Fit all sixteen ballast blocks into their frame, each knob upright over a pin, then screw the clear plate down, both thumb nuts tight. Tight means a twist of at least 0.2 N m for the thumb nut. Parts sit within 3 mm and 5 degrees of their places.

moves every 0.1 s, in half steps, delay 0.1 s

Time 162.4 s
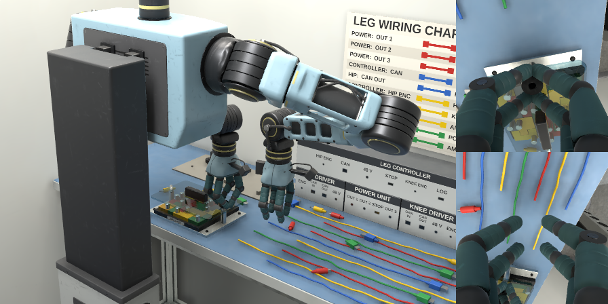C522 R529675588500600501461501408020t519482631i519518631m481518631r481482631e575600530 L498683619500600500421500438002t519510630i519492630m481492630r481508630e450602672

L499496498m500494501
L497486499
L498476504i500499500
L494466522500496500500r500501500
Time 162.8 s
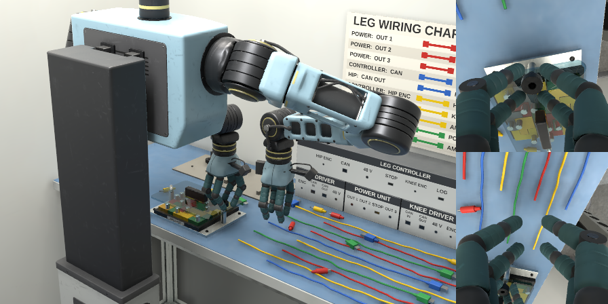C522 R529675588500600501461501408020t519482631i519518631m481518631r481482631e575600530 L498681620500600500421500439016t519516631i519484631m481484631r481515631e450601673

L491464549500490500500
L486472584500480500500
L483486616500474500500
L479496636500468500500
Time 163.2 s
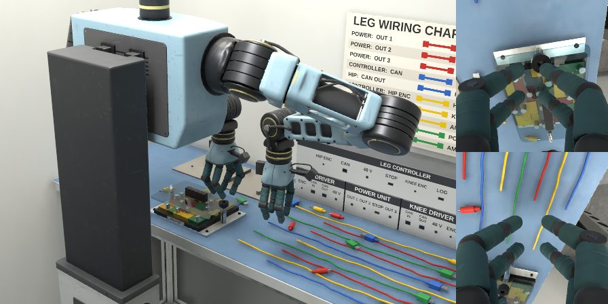C522 R529675588500600501461501408020t519482631i519518631m481518631r481482631e575600530 L497676633500600500428500431016t519516631i519484631m481484631r481516631e441596678

L478498646500468500500
L479500648500466500500
L478500646502466499500
L480500645503466501500
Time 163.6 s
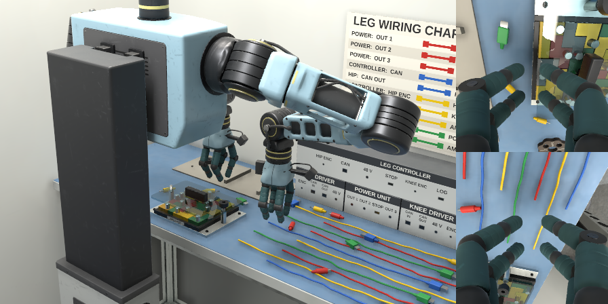C522 R529675589500600501461501408020t519482631i519518631m481518631r481482631e575600530 L494676659500600499444499417016t519516631i519484631m481484631r481516631e427592682

L481498647503466501500
L481498647503466501500
L481500647502466499500
L480506645502468499500
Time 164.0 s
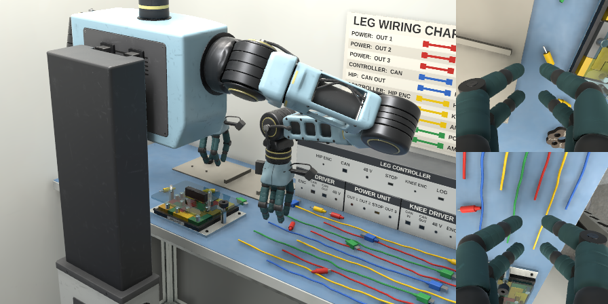C522 R529675589500600501461501408020t519482631i519518631m481518631r481482631e575600530 L491676683500600500460500408016t519516631i519484631m481484631r481516631e421591683

L480516645502468499500
L483536639503468501500
L484554629503470501500
L488554599503476501500
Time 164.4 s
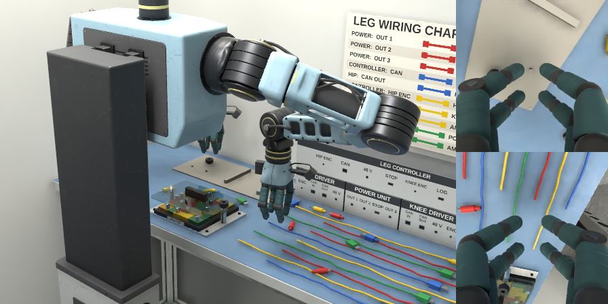C522 R529675589500600501461501408020t519482631i519518631m481518631r481482631e575600530 L488682712500600499482499402016t519516631i519484631m481484631r481516631e426594682

L490544568504484500500
L497526534503492498500
hold
hold
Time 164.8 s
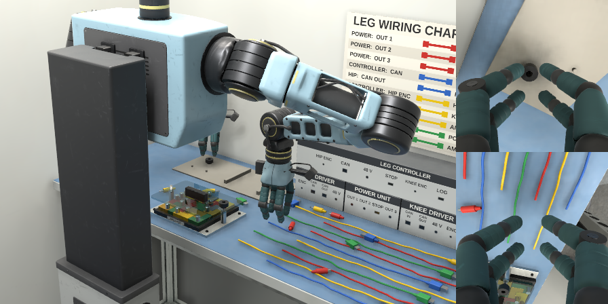C522 R529675589500600501461501408020t519482631i519518631m481518631r481482631e575600530 L487687721500600499489499401016t519516631i519484631m481484631r481516631e432599680

L500500496503500501500
hold
hold
L499506498
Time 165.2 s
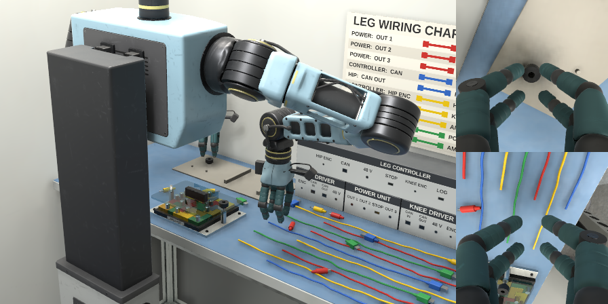C522 R529675589500600501461501408020t519482631i519518631m481518631r481482631e575600530 L487688721500600500489500401016t519516631i519484631m481484631r481516631e432599680

L499514498
L499522498
L499526498
L499524498
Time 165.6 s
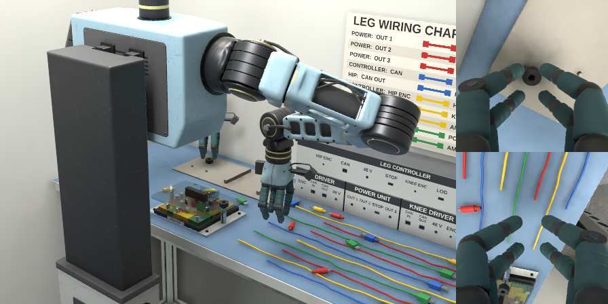C522 R529675589500600501461501408020t519482631i519518631m481518631r481482631e575600530 L487691721500600500489500401016t519516631i519484631m481484631r481516631e434601679

L499520498
L499510498
hold
hold
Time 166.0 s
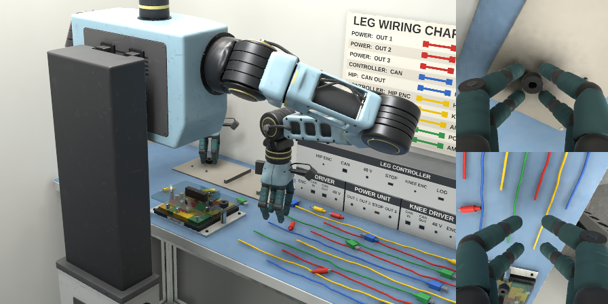C522 R529675589500600501461501408020t519482631i519518631m481518631r481482631e575600530 L487694721500600500489500401016t519516631i519484631m481484631r481516631e436603678

hold
R487500510500486500500 Lt500494500i500505500m500505500r500495500
R472500523500470500500
R445500548500442500500 Lt500494500m500505500r500495500
